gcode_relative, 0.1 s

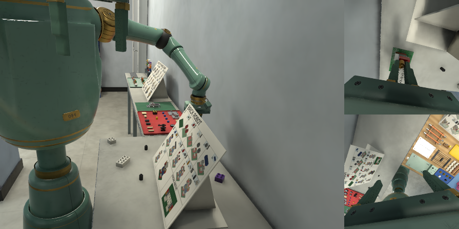R 451 -147 528, 0 0 -100, 0 -100 0, 110. L 328 508 133, 0 0 -100, -72 -69 0, 15. Base. Camera 797 -432 567, -51 79 -34, 83 55 6

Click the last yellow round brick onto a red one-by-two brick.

T2 G91 G1 X1.2 Y1.0 Z-0.9 A0.0 B0.0 C0.0 S0.0
